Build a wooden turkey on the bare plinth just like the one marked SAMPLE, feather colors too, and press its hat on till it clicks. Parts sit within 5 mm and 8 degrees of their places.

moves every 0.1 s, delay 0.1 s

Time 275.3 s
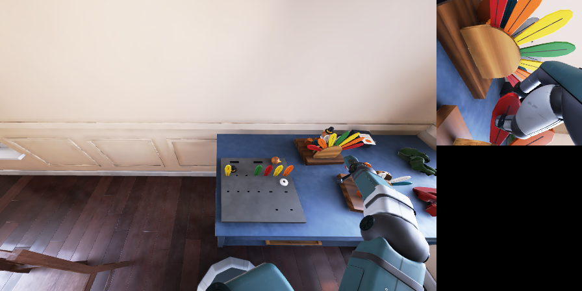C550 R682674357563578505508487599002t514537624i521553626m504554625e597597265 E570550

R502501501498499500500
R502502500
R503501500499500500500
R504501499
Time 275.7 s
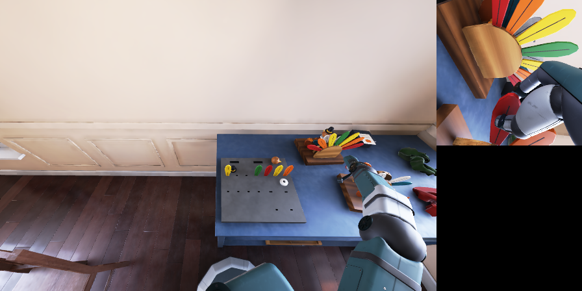C550 R683674357563578504508489599002t514537624i521553626m504555625e598599265 E570550

R504501499
hold
hold
hold
R504503499501500499500
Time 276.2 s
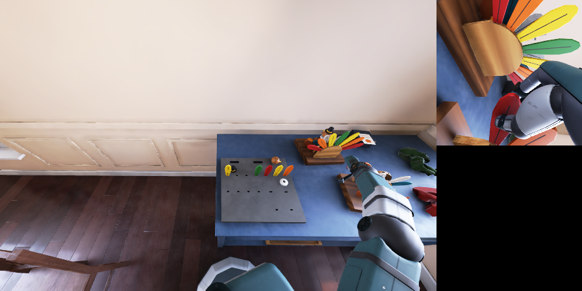C550 R684675357563578503508489599002t514537624i521553626m504555625e598600265 E570550

R507505498502501498500t502510497
R508506498
R508505499
hold
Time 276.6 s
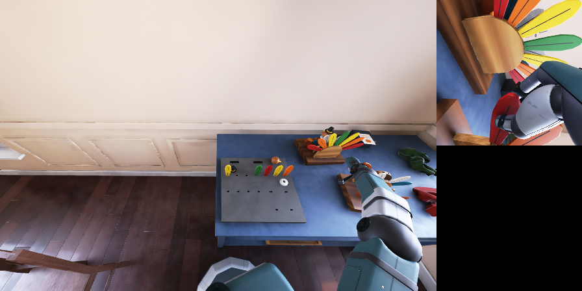C550 R687677357564576504509487599002t515537624i521553626m504555625e599604265 E570550

hold
hold
R501500499500500500500
Rt501507498i500495498
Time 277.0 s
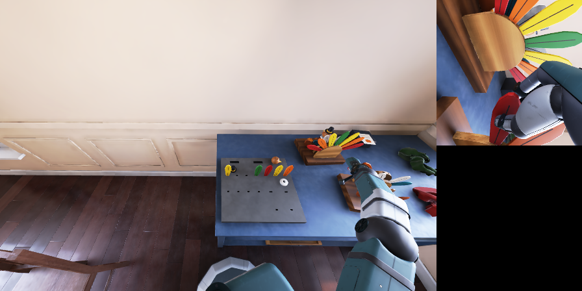C550 R688677357564576504509487599002t515537624i521553626m504554625e600604265 E570550

Rt500502499i500498499m500499499
Rt500499500i500501500m500501500
Rt500497500i500503500m500504500
Rt500495500i500505500m500506500
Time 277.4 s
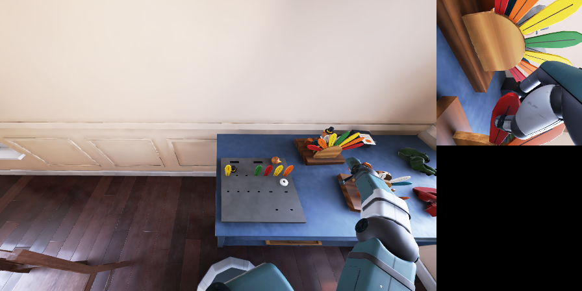C550 R688677357565576504509487599004t515536624i521554626m504555625e600604265 E570550

Rt500490500i500513500m500510500
Rt500494500i500510500
R499500501
Ri500501500
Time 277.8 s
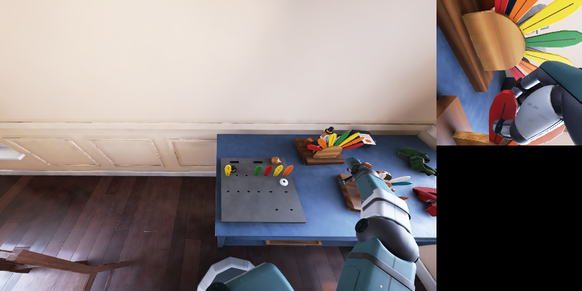C550 R688677357565576504509487599022t515528624i521565626m504565625e600604265 E570550

hold
R498499500
R491496502500499500500
R482492503500498500500
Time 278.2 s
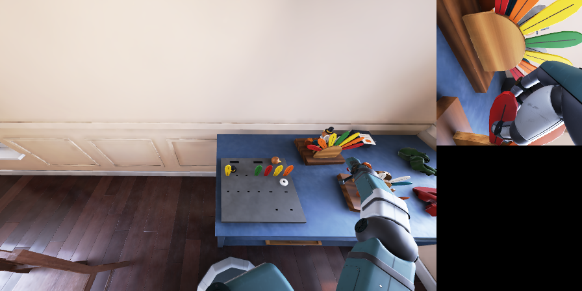C550 R687677357564576504509487599023t515528624i521565626m504566625e599602265 E570550

R477491504500497500500
R474491504500497500500
R466490504500497501500
R457488504501497503500
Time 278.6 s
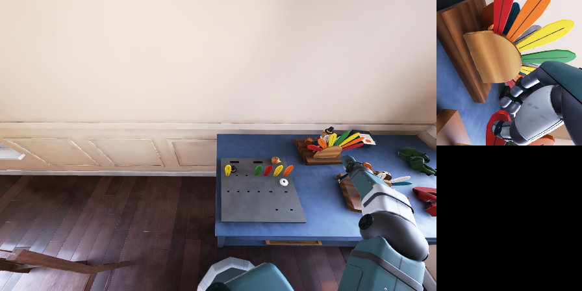C550 R677673359564576507504487599023t515528624i521565626m504566625e594591266 E570550

R451490503501497504500
R448494502501497505500
R448496502501497506500
R448495502502498506500
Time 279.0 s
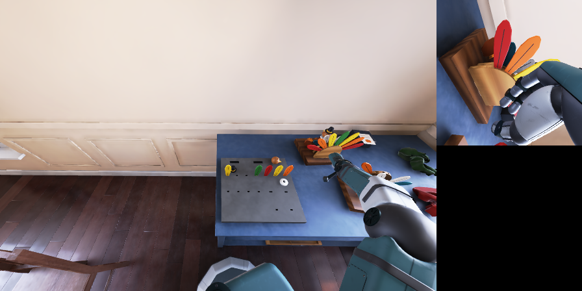C550 R655670360559580512500485599023t515528624i521565626m504566625e585577266 E570550

R448493502502498507500
R447493502501498507500
R446494502501497507500
R446495503501497506500
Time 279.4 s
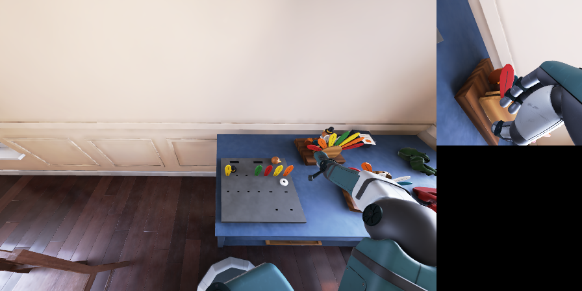C550 R629667361550585517498482598023t515528624i521565626m504566625e576568264 E570550

R448496504500496506500
R450499504500496505500
R456505503500496504500
R464510503500497503500
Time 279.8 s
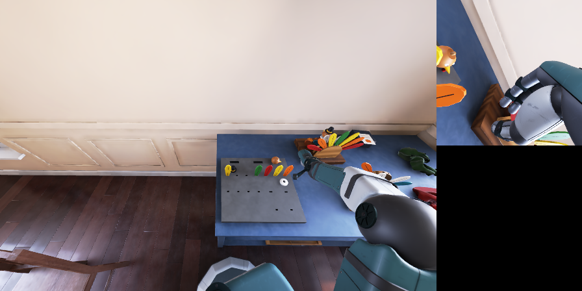C550 R611666362544588520494481598023t515528624i521565626m504566625e568563264 E570550

R479507502500498502500
hold
hold
R499500501
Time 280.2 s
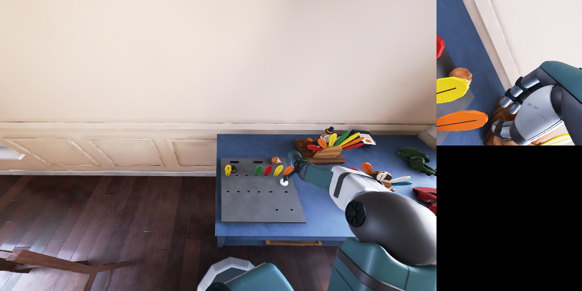C550 R603669362541589521492481598023t515528624i521565626m504566625e566563265 E570550

R498503501
R499519502500501501500
R500536503500501502500
R501543503
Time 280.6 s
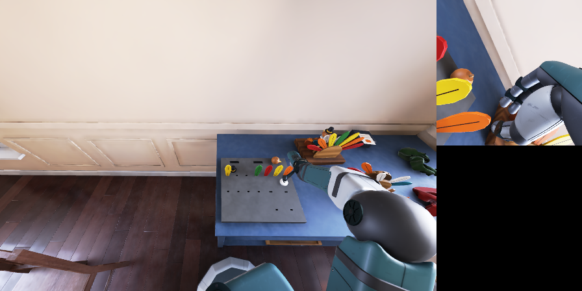C550 R603674363540589520493481598023t515528624i521565626m504566625e567568269 E570550

R502538501
R502522498
R501507499501500500500
hold
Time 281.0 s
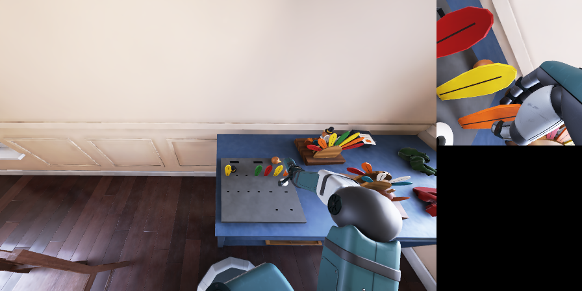C550 R603687364540589520493481598023t515528624i521565626m504566625e569575273 E570550

hold
Rt500505500i500494500m500495500
hold
Ri500494500m500495500
